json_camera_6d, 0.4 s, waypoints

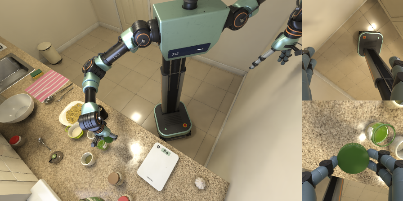R -240 211 777, 8 53 84, -97 -15 19, 47, tips 0 -32 145, 12 33 146, -12 31 146. L 558 -178 654, 8 54 84, -98 19 -4, 126, tips 0 75 145, 12 -74 147, -12 -74 147. Camera 1815, -8 -54 -84
{"right": {"position": [-0.240, 0.211, 0.777], "rotation": [-0.229, 0.832, -0.505, -0.970, -0.152, 0.189], "gripper": 0.047, "thumb": [0.000, -0.032, 0.145], "index": [0.012, 0.033, 0.146], "middle": [-0.012, 0.031, 0.146]}, "left": {"position": [0.558, -0.178, 0.654], "rotation": [0.182, 0.822, -0.540, -0.980, 0.194, -0.035], "gripper": 0.126, "thumb": [0.000, 0.075, 0.145], "index": [0.012, -0.074, 0.147], "middle": [-0.012, -0.074, 0.147]}}

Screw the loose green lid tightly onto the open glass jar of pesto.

{"right": {"position": [-0.310, 0.204, 0.789], "rotation": [-0.010, 0.843, -0.537, -0.996, 0.036, 0.076], "gripper": 0.032, "thumb": [0.000, -0.017, 0.142], "index": [0.012, 0.018, 0.143], "middle": [-0.012, 0.019, 0.144]}, "left": {"position": [0.558, -0.177, 0.654], "rotation": [0.182, 0.822, -0.540, -0.980, 0.195, -0.034], "gripper": 0.126, "thumb": [0.000, 0.075, 0.145], "index": [0.012, -0.074, 0.147], "middle": [-0.012, -0.074, 0.147]}}
